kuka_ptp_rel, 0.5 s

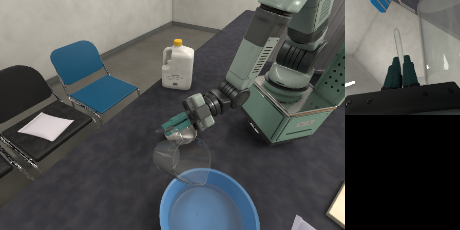R joints -28 36 -8 134 5 -67 -43, 530 145 297, 95 25 -20, -32 62 -72, 9. Camera 593 459 651, -17 -71 -69, -97 23 0

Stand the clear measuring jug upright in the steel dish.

PTP_REL {A1 12.92, A2 2.26, A3 1.98, A4 0.45, A5 -16.50, A6 -0.56, A7 18.81}
GRIP(0.0)
